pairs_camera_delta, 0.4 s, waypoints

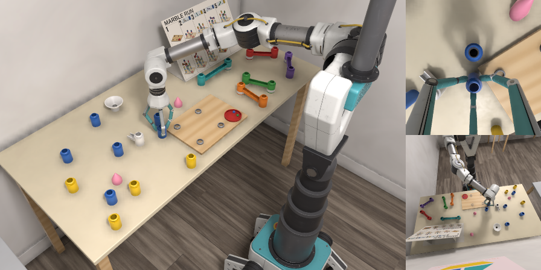R -169 -20 1535, -1 70 71, 97 19 -18, 31, tips 0 -21 198, 20 11 199, -19 11 199. Base. Camera 1873, 0 -70 -71

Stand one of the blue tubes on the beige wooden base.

position x=+1 y=-13 z=-12 rotation rx=-0.2 ry=+0.5 rz=-0.1 grip=-15 thumb thumb_x=+0 thumb_y=+14 thumb_z=-4 index index_x=-20 index_y=-12 index_z=-7 middle middle_x=+19 middle_y=-11 middle_z=-8
